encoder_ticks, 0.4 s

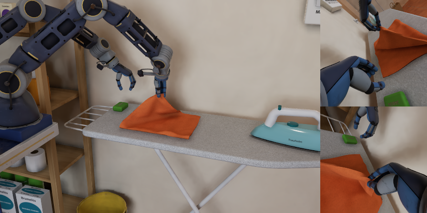R joints 58 44 9 92 46 43 -107, 620 -502 1016, 0 0 -100, 93 36 0, 0, tips 12 38 101, 18 49 105, 1 47 105, -10 41 103. L joints -30 51 10 79 39 22 -71, 693 -312 1008, 4 -2 -100, -31 95 -3, 30, tips 12 -18 104, 18 -60 106, 3 -60 105, -10 -61 102. Torso joints 629. Camera -602 -962 1465, 88 32 -36, 35 -94 0
2709,2545,2149,3090,2567,2534,831,0,12,38,101,18,49,105,1,47,105,-10,41,103,1703,2629,2157,2945,2496,2302,1237,30,12,-18,104,18,-60,106,3,-60,105,-10,-61,102,629

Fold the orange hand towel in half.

2710,2544,2149,3093,2570,2530,834,0,19,69,80,16,23,91,4,36,99,-10,41,103,1673,2768,2141,2775,2468,2316,1244,30,12,-18,105,18,-61,106,3,-60,105,-10,-61,102,629
